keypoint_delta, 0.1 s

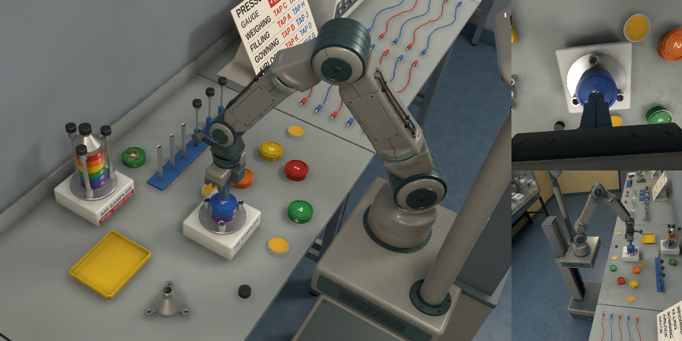R 11 1107 1004, 0 100 0, 52 0 85, 0. Base. Camera 1249, 6 71 70, 100 -8 0

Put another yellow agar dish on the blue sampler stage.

R499497507496500494502500505 B500500500
